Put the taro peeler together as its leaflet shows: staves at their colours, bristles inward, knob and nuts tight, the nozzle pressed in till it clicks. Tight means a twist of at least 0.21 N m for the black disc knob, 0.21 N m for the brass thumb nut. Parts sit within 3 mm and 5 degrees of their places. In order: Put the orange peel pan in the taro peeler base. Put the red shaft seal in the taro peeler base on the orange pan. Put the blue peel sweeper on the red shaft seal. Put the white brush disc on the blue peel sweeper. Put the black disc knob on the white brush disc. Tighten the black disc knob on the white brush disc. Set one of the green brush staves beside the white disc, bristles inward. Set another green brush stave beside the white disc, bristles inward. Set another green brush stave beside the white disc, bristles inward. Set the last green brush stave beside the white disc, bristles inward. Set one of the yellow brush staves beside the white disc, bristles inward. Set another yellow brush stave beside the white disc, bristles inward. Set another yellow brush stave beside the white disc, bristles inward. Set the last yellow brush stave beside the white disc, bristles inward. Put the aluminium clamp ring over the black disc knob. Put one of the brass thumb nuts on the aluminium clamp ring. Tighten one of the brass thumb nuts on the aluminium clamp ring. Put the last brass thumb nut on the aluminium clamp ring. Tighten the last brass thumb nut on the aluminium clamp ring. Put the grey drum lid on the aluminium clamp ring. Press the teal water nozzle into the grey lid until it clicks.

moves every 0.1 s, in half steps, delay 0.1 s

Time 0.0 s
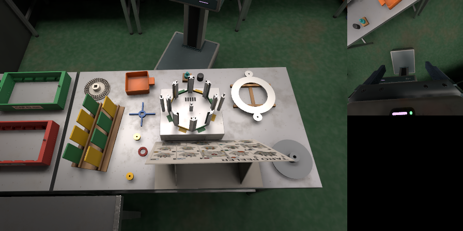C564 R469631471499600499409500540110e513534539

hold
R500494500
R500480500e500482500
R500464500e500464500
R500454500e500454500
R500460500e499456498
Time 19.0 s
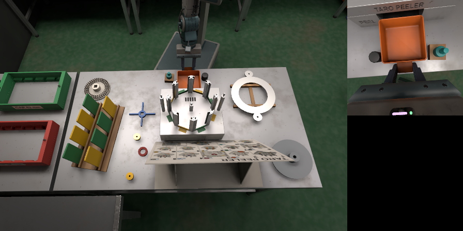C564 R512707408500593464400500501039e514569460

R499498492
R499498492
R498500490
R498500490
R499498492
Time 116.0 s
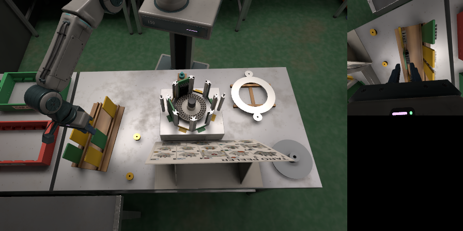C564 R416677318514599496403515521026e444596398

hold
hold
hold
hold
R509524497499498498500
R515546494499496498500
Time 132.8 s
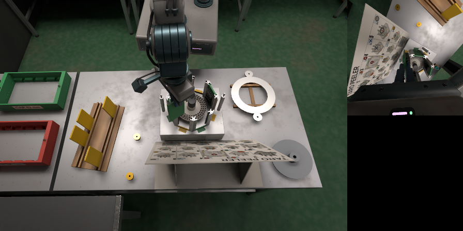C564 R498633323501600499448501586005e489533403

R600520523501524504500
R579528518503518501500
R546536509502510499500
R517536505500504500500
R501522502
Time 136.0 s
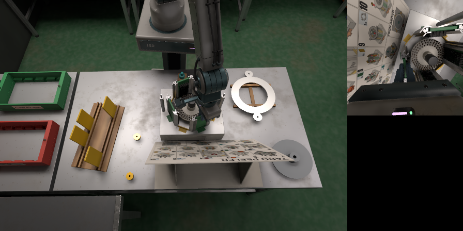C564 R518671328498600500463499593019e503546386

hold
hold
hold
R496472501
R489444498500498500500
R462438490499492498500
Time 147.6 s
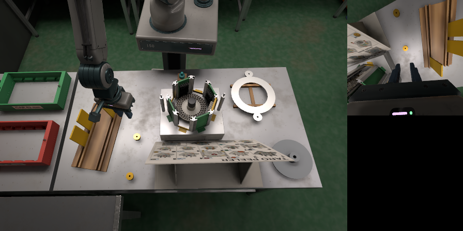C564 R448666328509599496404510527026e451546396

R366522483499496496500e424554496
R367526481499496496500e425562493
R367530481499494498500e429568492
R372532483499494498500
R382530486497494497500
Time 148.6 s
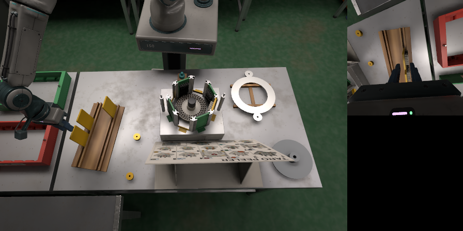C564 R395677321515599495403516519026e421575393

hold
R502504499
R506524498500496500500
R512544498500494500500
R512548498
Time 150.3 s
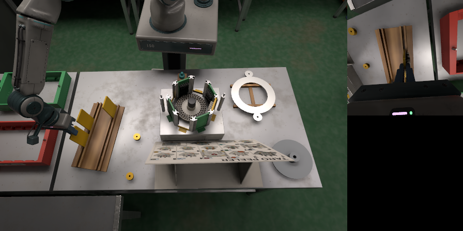C564 R397686321515599496403515517005e421580390

R498436501
R517412500503508501500
R543412501505520502500
R572416504505534502500
R589422510507542502500
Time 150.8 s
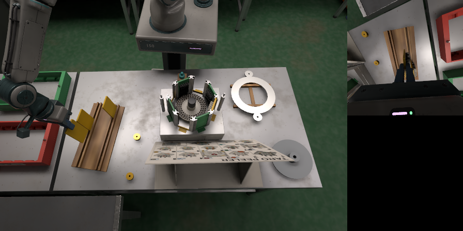C564 R402669320513599496404514526005e426569392

R598430511507548502500e570422517
R603438507508552504500e573430514
R606444506510554503500
R610444504508554504500
R613446506508554504500
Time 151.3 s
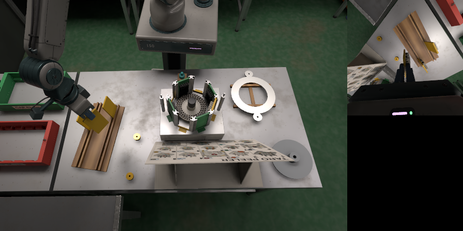C564 R428653322509600498425508566005e445549396

R615448507506556504500
R617456506505556502500
R619464505505556502500
R623470504506558504500
R625470503506558504500
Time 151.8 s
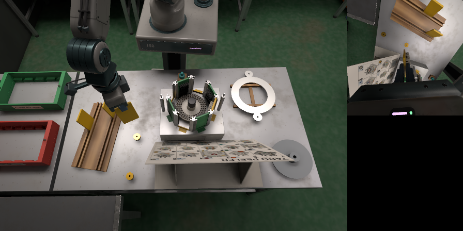C564 R457641324505600499466503594005e466538401

R621472505504560505500
R615476507503560503500
R616486509501560504500
R614496509502558506500
R599510508501548504500e534502494
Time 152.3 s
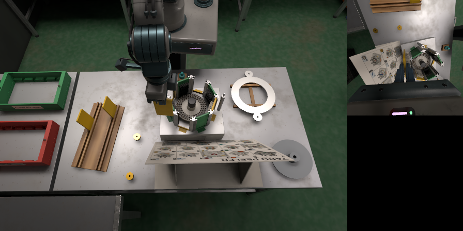C564 R487636327500600501519499598005e483533404

R575522507501534502500
R540530505500520500500
R518530502
R504520501
hold
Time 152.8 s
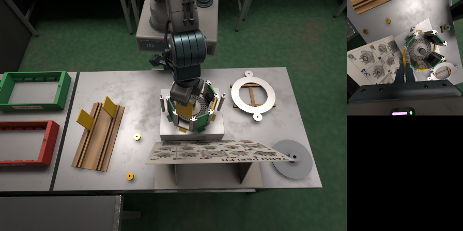C564 R501642328499600502539499592005e489534402

hold
hold
hold
R501502504
R504506505
R504508505
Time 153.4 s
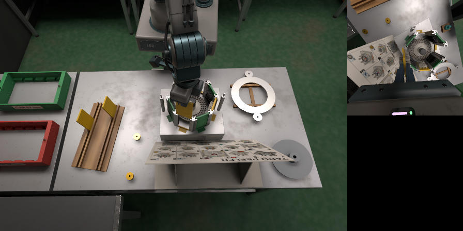C564 R500643329499600501539499592005e489534401

R501510502
R498510501
R500508500
R500504500
R500502500
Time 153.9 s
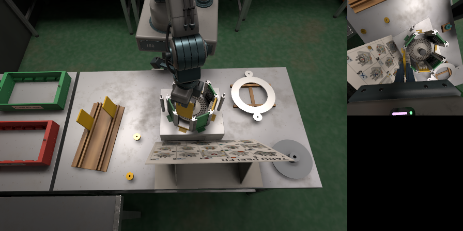C564 R501645329499600501539499592005e489535400

hold
hold
R500530500
R500560500
R500582500
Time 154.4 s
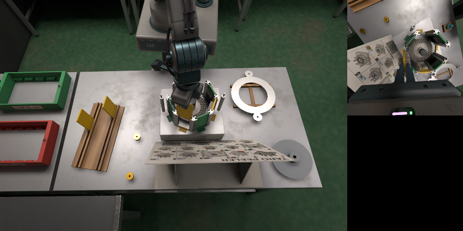C564 R501649329499600501539499592005e489535399

R502584499
R502578499500500500500
R500568500
R498548501
R499528503
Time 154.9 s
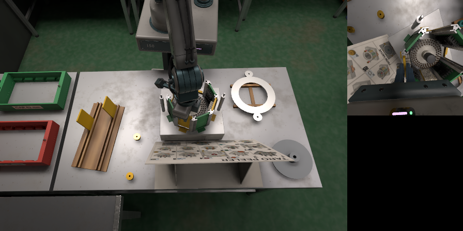C564 R501669329499600502539499592005e491543387

R499512503
R501504502500500500515
hold
hold
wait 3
R498472501
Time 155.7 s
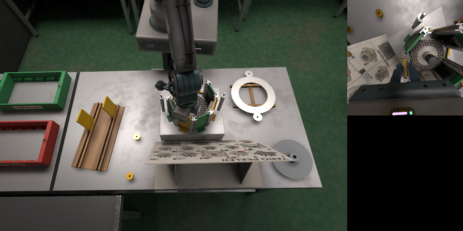C564 R501671329499600502539499592020e491545385

R492444503500502500500e487476535
R469440503499512498500
R438460506499522498506
R407480507501534496500
R385494512501544496500
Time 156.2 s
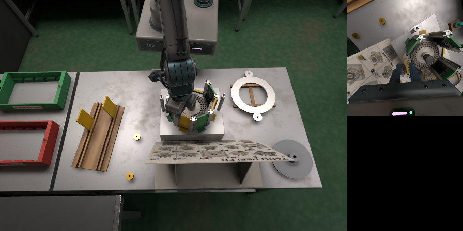C564 R495661330500600501546499589026e487540392

R371502513500548494500
R366510513500548494500
R370520511502548495500
R375526514502548495500e438518489
R375526514502548495500
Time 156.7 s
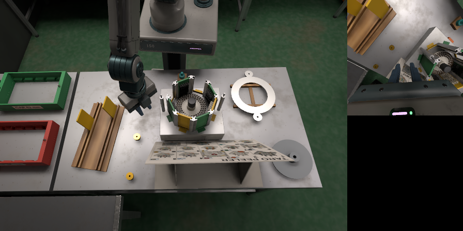C564 R463663334505600501578495562026e475540394

R371526515502546495500
R373524513502546495500
R376522511504546494500
R376522511504546494500
R374526512504546494500e431544487
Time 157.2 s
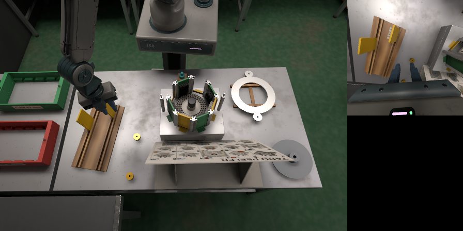C564 R431669338511599500596489525026e458547390

R373532514504546494500e428550488
R378532515505544496500e430554489
R404526512503534497500e447546490
R434516507501524497500e464532494
R467508503
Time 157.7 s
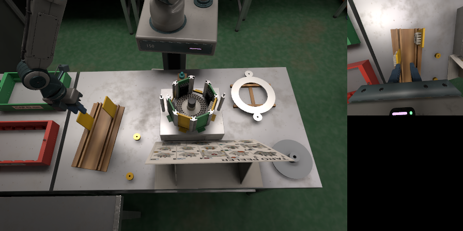C564 R401676343516599499598484486026e441559387

R490502502
hold
hold
R506526500501496502500
R509552501501494502500
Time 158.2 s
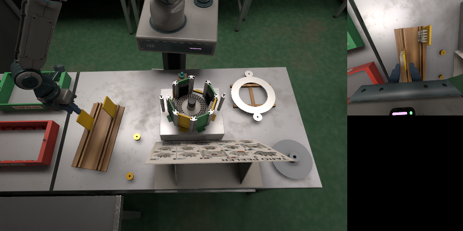C564 R397677343516599498597484481026e439561387

R508554499
R504534499
R502516499
hold
R500502500
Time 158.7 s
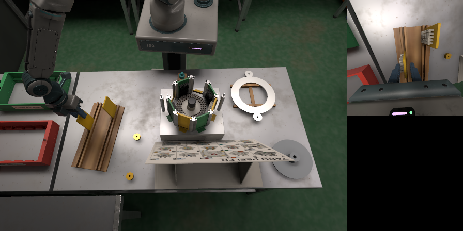C564 R398687343516599499597484484026e437566384

R500502500500500500474
hold
hold
hold
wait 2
R498472501
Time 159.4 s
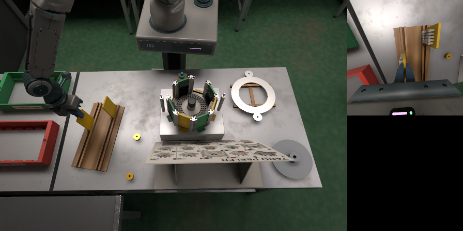C564 R398687343516599499597485484005e437566384

R498440501500496500500
R509410501498484501500
R527400505496470501500
R554396508493450505500
R578402514491434505500e554420561
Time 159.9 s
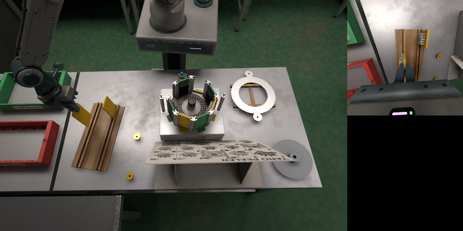C564 R400671343515599499599485495005e443556389

R594412517491422505500e556426565
R597420520491414505500
R599428519493410505500
R601434520493408505500
R601446520493406505500
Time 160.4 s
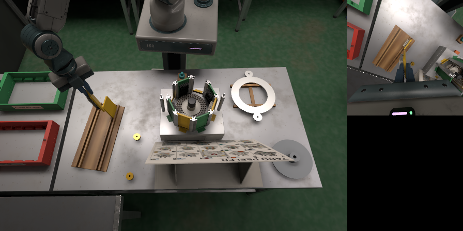C564 R422649346509600500579493560005e459538405

R599454521493406505500
R601460520493406505500
R605462519495408504500
R606466516498408505500
R606472516498406505500
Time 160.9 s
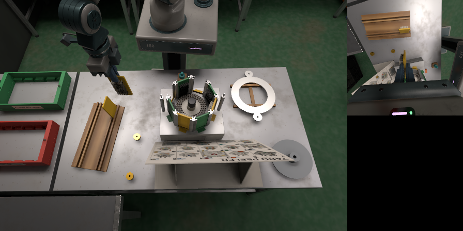C564 R448637349504600499508500600005e473528420

R604480517497406503500
R604486517497408503500
R606494516499408504500
R605506515499412504500
R585524511501428502500
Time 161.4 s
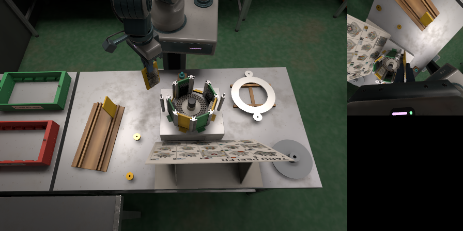C564 R477632353500600499431501572005e484525429

R558540508501450502500
R529546504500472500500
R511540500
R502522499
R500508500
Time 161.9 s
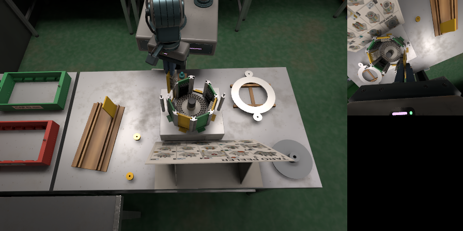C564 R492641355499600499408499539005e484526425

hold
hold
hold
R498502501
R497506503
R497508503
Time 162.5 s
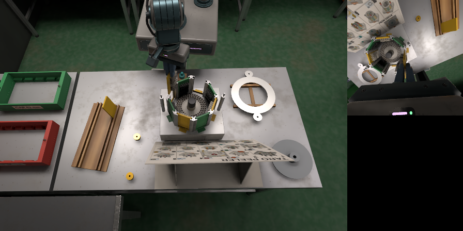C564 R492642355499600499408500539005e484526425

R498508501
R500508500
R502508499
R500508500
R498508501
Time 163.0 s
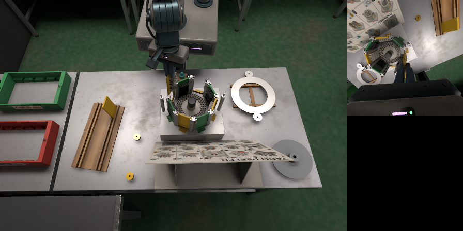C564 R492644355499600499408500539005e484527423

R498506501
hold
hold
hold
R500528500
R499560498e478516451
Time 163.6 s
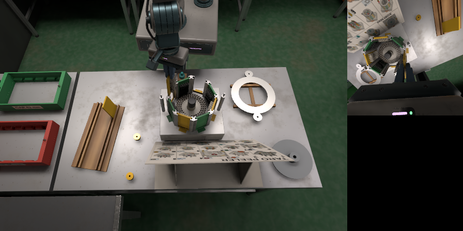C564 R492645355499600499408500539005e483527422

R500580500501500502500e474522435
R501582502
R501576502
R500568500
R500548500
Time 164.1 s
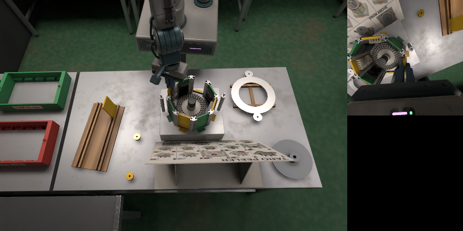C564 R492664355498600499408499539005e478532407

R500528500
R500512500
R500504500499500498515
hold
R501500502
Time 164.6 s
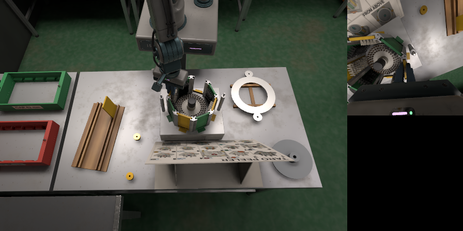C564 R492671355499600499408499540019e478536400

R501500502
R500500500
hold
hold
hold
R498468501
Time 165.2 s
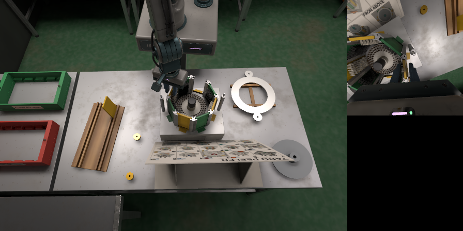C564 R492671355499600499408500540020e478536400

R494436500
R477430502500498500500
R456448501499496498506
R425474498500492494500
R399496499499490492500
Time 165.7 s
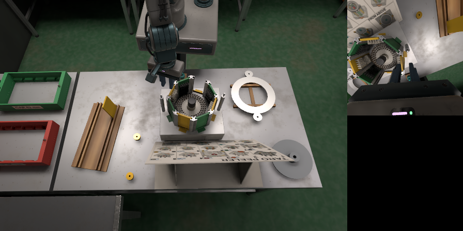C564 R487659355499600498408500538026e477531412

R384514498499490492500
R380524497498490494500
R380532497498490494500
R378536498497490492500e409534489
R381540495497490492500e405542490
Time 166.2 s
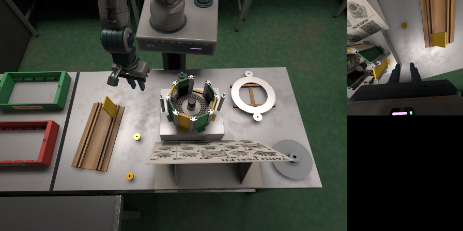C564 R459662355506600497405507530026e462534412

R385542493497490492500e407546491
R394544494498490494500e414550493
R399544499498492494500
R419540500499494496500
R442528498499496498500
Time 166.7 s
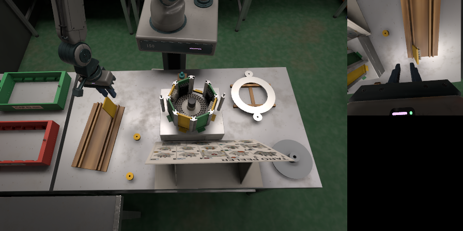C564 R430673354514599496403514521026e438546410

R471514498498496501500
R491504499498498501500
hold
R502500499
R502504499
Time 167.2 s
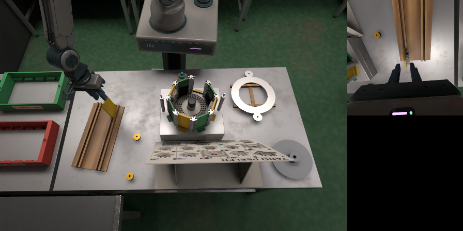C564 R422677354515599496403516518026e432551410

R503524501500498500500
R507544502500496500500
R506546500
R503534497
R502518499
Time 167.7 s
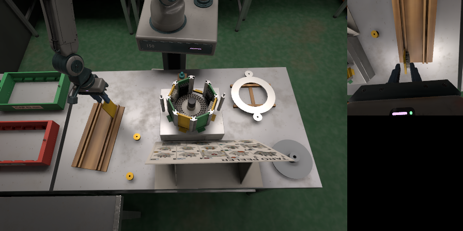C564 R424684354515599496403516517026e430554407

R503510501
hold
hold
R500500500500500500474
hold
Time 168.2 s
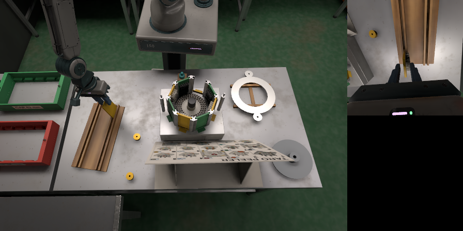C564 R424686353515599496403516517026e429556405

hold
hold
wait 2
R497468499
R499434498
R513404500499494503500
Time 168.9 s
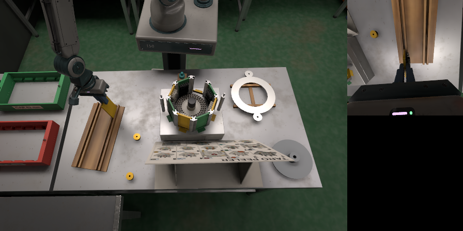C564 R423682353515599496403515517005e430555406

R534394505499486503500
R558396508497476503500
R584408514497468503500
R599424515498460505500
R605434515498458505500
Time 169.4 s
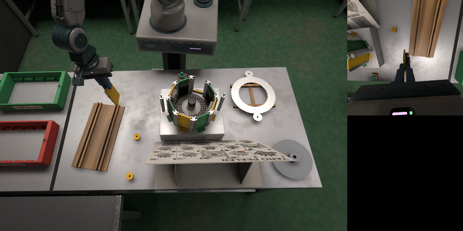C564 R437657356512599496401512498005e446538417

R609440518495456504500
R612440521495454504500
R621444522496452506500
R628450517498452505500
R627458515498452505500
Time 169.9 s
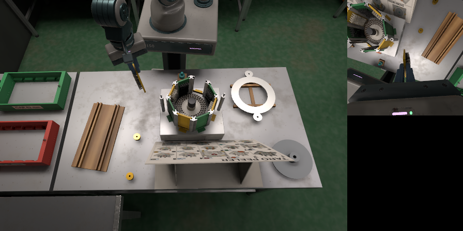C564 R467642361508600496410506458005e471527428

R624462514498450505500
R628470513499450504500
R632476511499450504500
R630486512499450504500
R624496514499450504500
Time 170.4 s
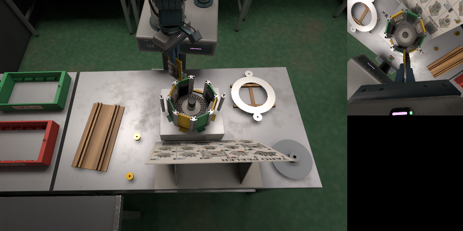C564 R501634366503600498436501423005e492525438

R603514513499458503500
R576528509501470502500e451502448
R540536505500484500500e439506437
R517534500499492498500e448510445
R504524501e474508469
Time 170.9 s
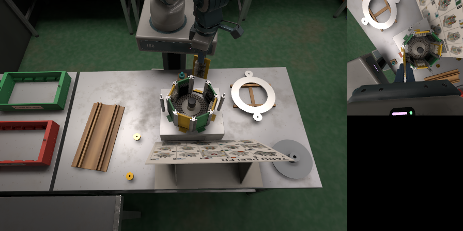C564 R520640369501600499460499408005e486525430

R503508501500500500500
hold
hold
hold
R500500500
R500500500
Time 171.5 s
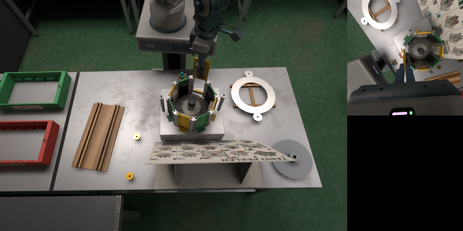C564 R521642369501600499460499408005e483526427

R497500499
hold
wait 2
R501500502
R501502504
R502506506
